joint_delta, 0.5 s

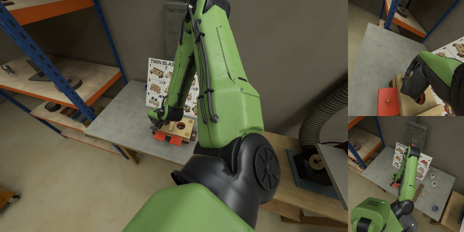R joints -54 138 141 -56 145, 408 -257 79, 6 3 -100, 99 -14 6, 4, tips 17 33 106, 18 58 108, 7 45 63, -10 43 56. Torso joints 710. Base. Head -49 52. Camera 100 -57 599, 41 -47 -78, -75 -66 0

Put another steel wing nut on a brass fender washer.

R502497500501497511t500493500i499510500m500499508r500497508 B500500500
